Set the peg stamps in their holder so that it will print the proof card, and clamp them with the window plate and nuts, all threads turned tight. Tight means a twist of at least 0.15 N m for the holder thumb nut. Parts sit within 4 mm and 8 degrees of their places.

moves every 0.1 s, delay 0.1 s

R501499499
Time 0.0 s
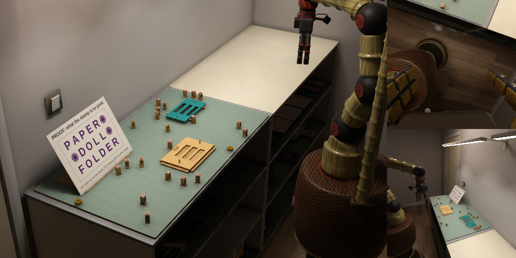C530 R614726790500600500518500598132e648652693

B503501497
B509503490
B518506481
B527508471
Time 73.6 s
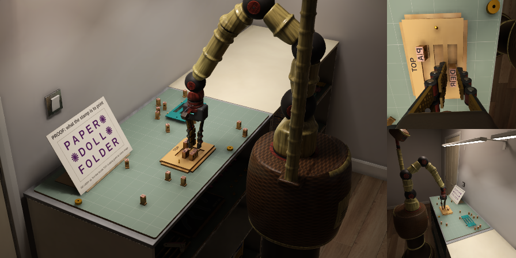C530 R504801749500600500588500452019e559647725

R500500559500478500500
R500499566500475500500
R500498567501474500500
R501498567501473500500
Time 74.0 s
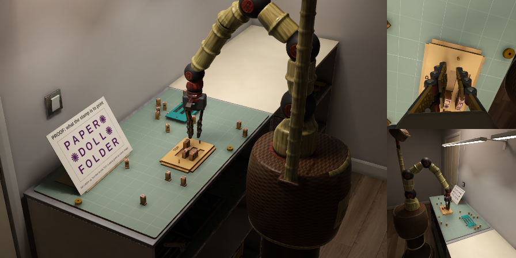C530 R503802771500600499598500479019e556651736

R500499568501473500500
R500499568501474500500
R499499567501474500500
R499499560501476500500
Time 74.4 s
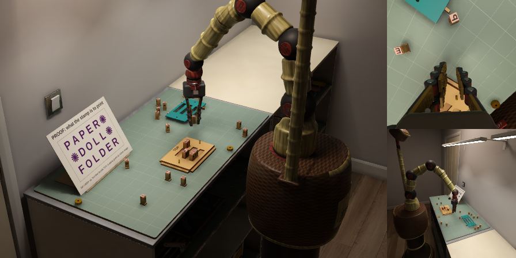C530 R503801799500600499599500516019e554656750

R500499551501480500500
R500499534502486501500
R500498520502492501500
R501498506
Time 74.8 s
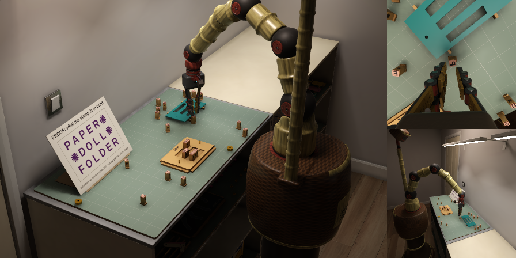C530 R503802820500600499590500543019e553662761

R500497501501499500500
hold
hold
hold
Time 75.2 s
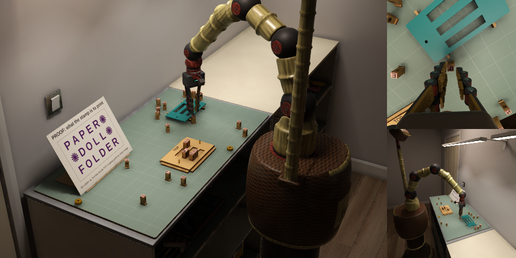C530 R503801822500600500589500546019e553663762

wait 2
R501498497
hold
R500498497
hold
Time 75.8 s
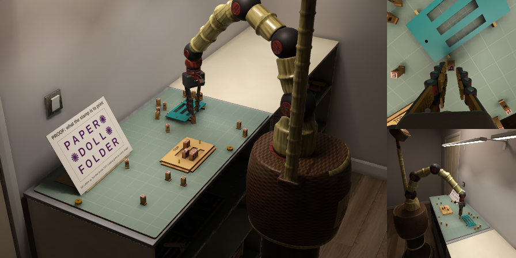C530 R503801822500600500589500546019e553663762

hold
hold
R500502500500501500507
R500507500500503500500
R500515499
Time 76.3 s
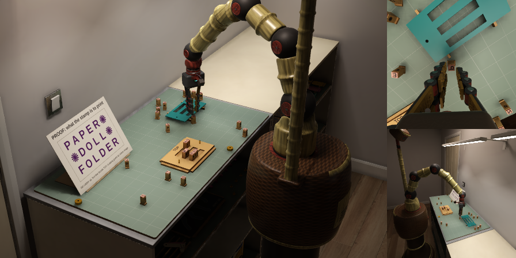C530 R502802822500600500589500545019e552663762

R501520498
R501518498
R501510499
R500503499
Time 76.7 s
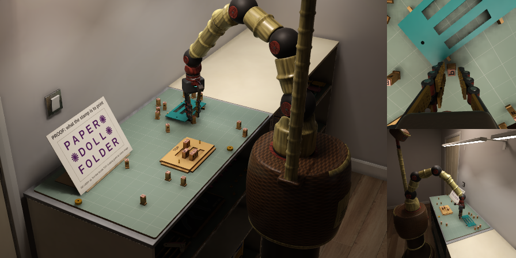C530 R502809822500600499590500543026e550667765

R501500498
hold
hold
hold
